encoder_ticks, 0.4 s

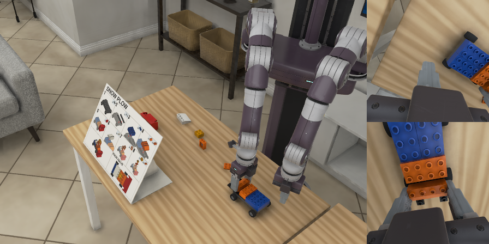R joints -19 70 25 61 0 23 -48, 482 -43 58, 0 0 -100, 93 -38 0, 63. L joints -8 64 27 64 0 24 8, 505 125 92, 1 0 -100, 0 -100 0, 0. Torso joints 831. Base. Camera 1451 225 1159, -68 -37 -63, -49 87 1
1830,2850,2336,2737,2043,2315,1498,63,1955,2771,2360,2777,2047,2327,2141,0,831,0,0,2048

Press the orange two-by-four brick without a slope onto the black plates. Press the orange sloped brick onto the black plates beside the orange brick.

1834,2864,2328,2722,2046,2325,1492,51,1955,2774,2358,2775,2047,2329,2141,0,830,0,0,2048
